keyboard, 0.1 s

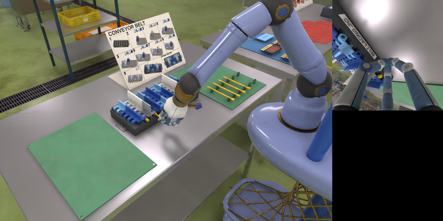R 5 679 784, -29 91 31, -31 21 -93, 0, tips 0 -6 146, 5 3 147, -5 3 147. Base. Camera 725, 0 62 78, 100 0 0

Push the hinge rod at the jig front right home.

> a1 w2 z31
